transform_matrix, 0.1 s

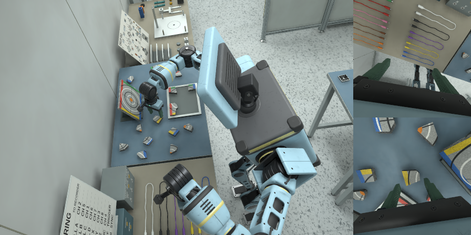R 493 -360 920, 0 0 -100, 76 -66 0, 61. L 418 271 1172, -1 0 -100, 0 -100 0, 110. Base. Camera 372 616 2158, 1 -59 -80, -97 19 -15
right matrix: 0.655 0.755 0.001 0.493 0.755 -0.655 0.003 -0.360 0.003 -0.001 -1.000 0.920; gripper: 0.061
left matrix: 1.000 0.000 -0.006 0.418 0.000 -1.000 -0.001 0.271 -0.006 0.001 -1.000 1.172; gripper: 0.110
base: 0.000 0.000 0.000

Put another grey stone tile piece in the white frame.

right matrix: 0.655 0.756 0.001 0.493 0.756 -0.655 0.003 -0.360 0.003 -0.001 -1.000 0.907
left matrix: 1.000 0.000 -0.006 0.418 0.000 -1.000 0.000 0.271 -0.006 0.000 -1.000 1.172
